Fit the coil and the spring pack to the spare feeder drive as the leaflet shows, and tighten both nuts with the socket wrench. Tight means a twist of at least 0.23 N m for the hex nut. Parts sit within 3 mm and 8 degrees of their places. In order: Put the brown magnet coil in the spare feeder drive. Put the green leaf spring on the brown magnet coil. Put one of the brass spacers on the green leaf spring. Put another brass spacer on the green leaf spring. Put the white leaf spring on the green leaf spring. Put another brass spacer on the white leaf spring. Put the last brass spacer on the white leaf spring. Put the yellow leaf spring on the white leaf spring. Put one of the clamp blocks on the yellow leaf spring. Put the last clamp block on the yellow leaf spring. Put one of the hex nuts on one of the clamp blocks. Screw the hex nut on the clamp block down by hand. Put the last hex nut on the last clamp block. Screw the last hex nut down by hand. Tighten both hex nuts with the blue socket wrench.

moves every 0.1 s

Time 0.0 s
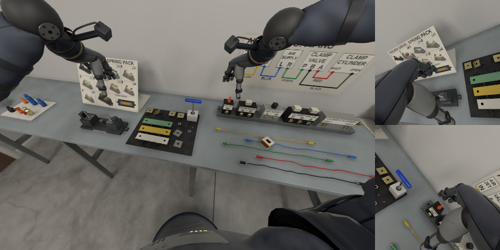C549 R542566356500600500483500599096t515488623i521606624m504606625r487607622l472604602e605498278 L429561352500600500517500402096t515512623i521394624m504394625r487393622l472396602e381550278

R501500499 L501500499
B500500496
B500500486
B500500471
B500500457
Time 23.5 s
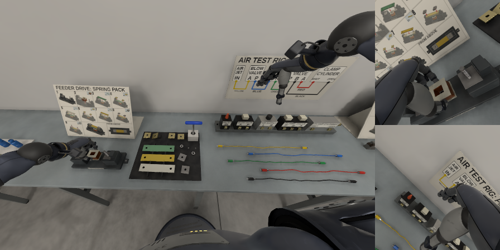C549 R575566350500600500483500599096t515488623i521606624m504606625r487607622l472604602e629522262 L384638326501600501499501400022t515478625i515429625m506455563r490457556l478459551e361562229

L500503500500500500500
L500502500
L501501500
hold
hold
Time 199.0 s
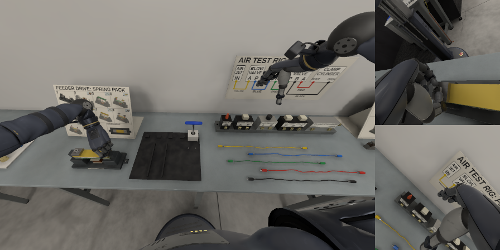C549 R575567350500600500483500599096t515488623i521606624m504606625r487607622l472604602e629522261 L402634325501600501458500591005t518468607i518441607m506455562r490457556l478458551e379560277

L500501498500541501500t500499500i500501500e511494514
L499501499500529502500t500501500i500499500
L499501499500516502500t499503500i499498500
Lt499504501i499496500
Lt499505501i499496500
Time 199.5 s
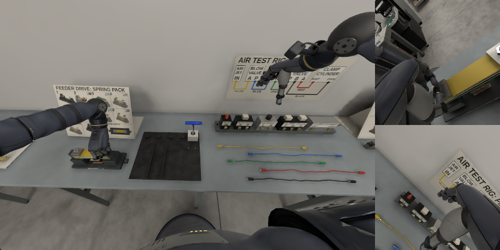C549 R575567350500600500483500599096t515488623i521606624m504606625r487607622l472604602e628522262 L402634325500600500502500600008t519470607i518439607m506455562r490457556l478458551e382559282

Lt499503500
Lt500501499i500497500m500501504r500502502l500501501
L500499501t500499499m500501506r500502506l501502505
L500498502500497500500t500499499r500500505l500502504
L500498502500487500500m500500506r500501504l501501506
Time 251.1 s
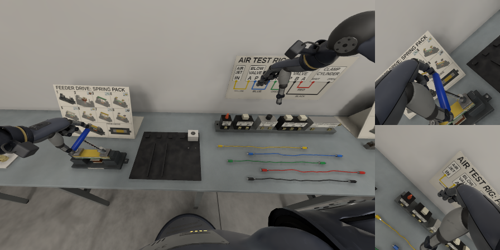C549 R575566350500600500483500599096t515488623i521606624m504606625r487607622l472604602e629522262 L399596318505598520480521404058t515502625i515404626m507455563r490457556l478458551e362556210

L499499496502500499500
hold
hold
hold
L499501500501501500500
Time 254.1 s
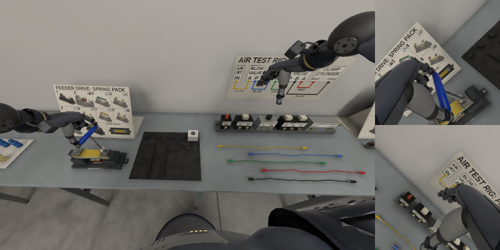C549 R575567350500600500483500599096t515488623i521606624m504606625r487607622l472604602e629522262 L401599325500600502478502402058t516502625i515404626m507455563r490457556l478458551e361547229

L500500499500504500500
L500500500500508500500
L499500500500509500500
L500499500500509500500
L500499500500509500500
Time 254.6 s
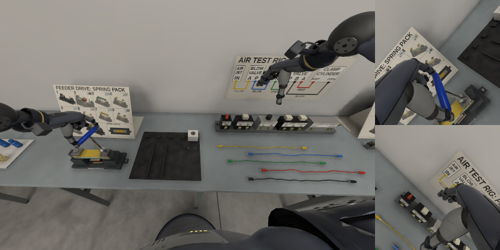C549 R575567350500600500483500599096t515488623i521606624m504606625r487607622l472604602e629522262 L401599325500600502466502406058t517503625i515404625m507455563r490457556l478458551e361547229

L500499500500509500500
L500499500500510500500t499457497
L500499500500510500500
L500499500500510500500
L500499500500509500500
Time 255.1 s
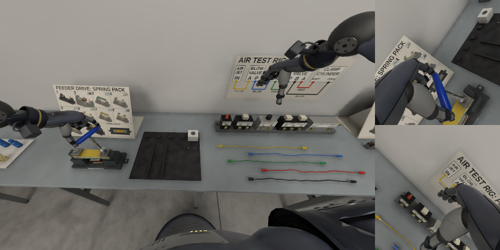C549 R575567350500600500483500599096t515488623i521606624m504606625r487607622l472604602e629522262 L401599326501600502451502413058t518503625i514404625m507455563r490457556l478458551e361547230

L500499500500509500500t498457497
L500499500500510500500
L500499500500510500500
L501499500500509500500t497457497
L500499500500507500500
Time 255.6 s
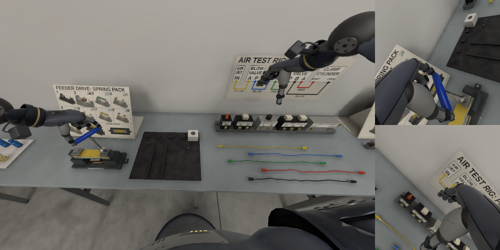C549 R575567350500600500483500599096t515488623i521606624m504606625r487607622l472604602e629522262 L401599326501600502438502422058t518503625i514404625m507455563r490457556l478458551e361547232

L500499500500505500500
L500499500500504500500
L500499500500504500500
L500499499500504500500
L500499499500504500500t497458497
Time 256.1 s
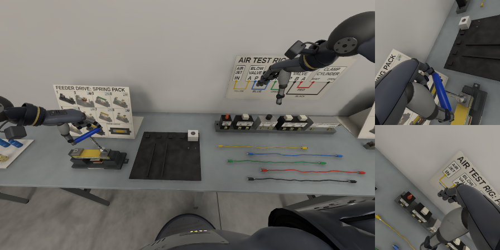C549 R575567350500600500483500599096t515488623i521606624m504606625r487607622l472604602e629522262 L401599326501600502431502427058t517502625i514404625m507455563r490457556l478458551e361547233

L501499500500503500500
L501499500500503500500
L500499500500504500500
L500499500500504500500
L500499500500504500500
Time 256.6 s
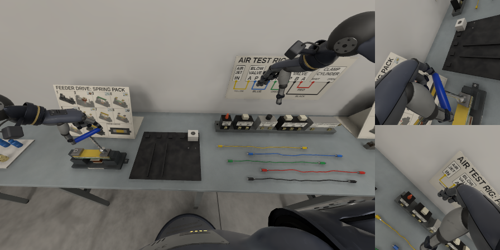C549 R575567350500600500483500599096t515488623i521606624m504606625r487607622l472604602e629522262 L401599326501600502427502431058t516503625i514404625m507455563r490457556l478458551e361546234

L500499500500504500500t496458497i504544496e501496504
L500499500500506500500
L500499500500508500500
L500499500500508500500
L500499500500505500500
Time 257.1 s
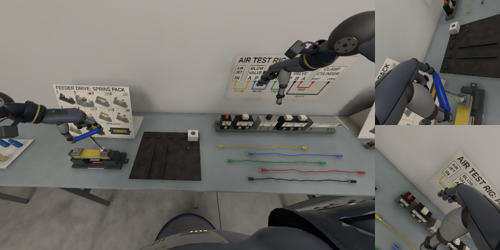C549 R575566350500600500483500599096t515488623i521606624m504606625r487607622l472604602e629522262 L401599326501600501421502438058t515502625i515404626m507455563r490457556l478458551e361545236

L500499500500504500500
L500499500500504500500
L500499500500504500500
L501499500500504500500
L500499500500506500500
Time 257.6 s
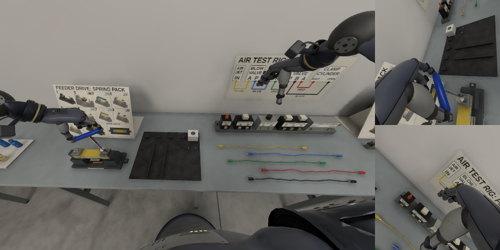C549 R575566350500600500483500599096t515488623i521606624m504606625r487607622l472604602e629522262 L401599326502600501417502444058t515502625i515404626m507455563r490457556l478458551e362545238

L500499500500509500500t499458497
L500499500500510500500
L500499500500510500500
L501499500500510500500
L501499500500511500500
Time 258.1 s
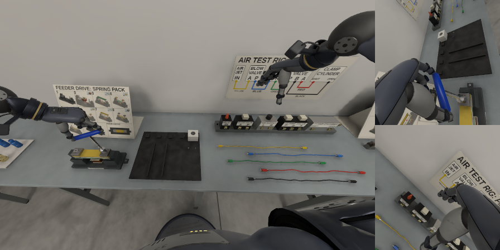C549 R575566350500600500483500599096t515488623i521606624m504606625r487607622l472604602e629522262 L401599326502600501409502458058t515502625i515404626m507455563r490457556l478458551e362545241

L500499500500510500500
L500499500500510500500
L501499500500510500500
L500499500500510501500e503495511
L500499500500511500500
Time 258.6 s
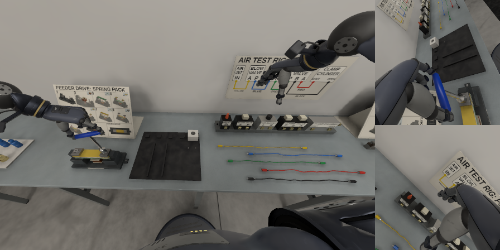C549 R575566350500600500483500599096t515488623i521606624m504606625r487607622l472604602e629522262 L401599326502600501403502474058t516502625i515404625m507455563r490457556l478458551e363544246

L500499500500511500500
L500499500500510500500
L500499500500510500500
L501499500500510501500
L501499500500510501500
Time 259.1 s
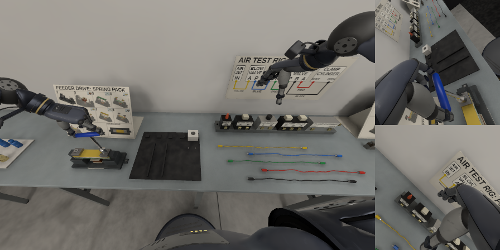C549 R575567350500600500483500599096t515488623i521606624m504606625r487607622l472604602e629522262 L401599326502600501401502490058t516503625i515404625m507455563r490457556l478458551e365544250

L500499500500511500500
L500499500500511500500
L500499500500511500500t496458497
L500499500499510500500
L500499500499508501500
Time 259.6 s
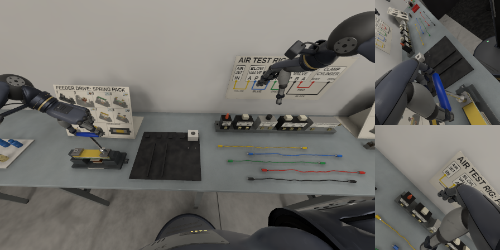C549 R575567350500600500483500599096t515488623i521606624m504606625r487607622l472604602e629522262 L401599326502600500400502507058t517503625i514404625m507455563r490457556l478458551e366544255

L501499500500506501500
L500499500500505500500
L500499500500504500500t495458497
L500499500500504500500
L500499500500505500500
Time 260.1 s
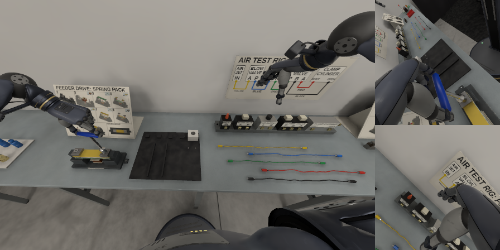C549 R575567350500600500483500599096t515488623i521606624m504606625r487607622l472604602e629522262 L401599326502600500401502515058t517502625i514404625m507455563r490457556l478458551e367544257

L500499500500505500500e502497503
L500499500500505501500t494458497e503495505
L500499500500504501500
L500499500500504500500
L500499500500505500500
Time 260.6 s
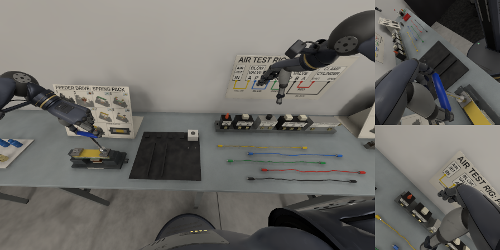C549 R575566350500600500483500599096t515488623i521606624m504606625r487607622l472604602e628522262 L401598326502600499402502520058t516502625i514404625m507455563r490457556l478458551e368543259

L500499500500505500500
L500499500500507500500t493458496i505545496
L501499500500509501500
L501499500500509501500
L500499500500507500500
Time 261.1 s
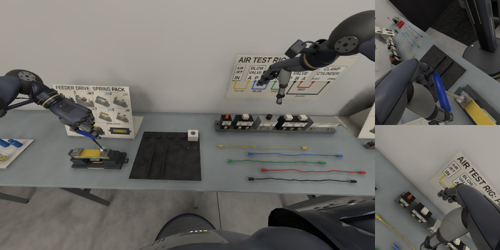C549 R575566350500600500483500599096t515488623i521606624m504606625r487607622l472604602e628522262 L401598326502600499405502531058t515502625i516404626m507455563r490457556l478458551e369543261

L500499500501505500500
L500499500500504501500
L500500500500499500500
L500500500
hold
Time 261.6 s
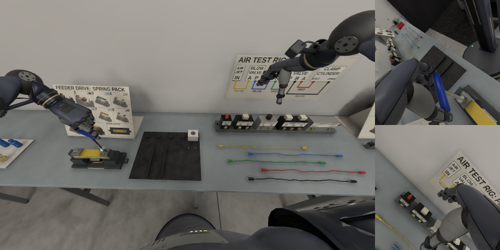C549 R575566350500600500483500599096t515488623i521606624m504606625r487607622l472604602e628522262 L401598326503600499405503531058t514502625i516404626m507455563r490457556l478458551e369543261

hold
hold
L500500500500500500500t497458497i503544496
L500500500500496500500
L500500500500492500500
L500500500500491500500
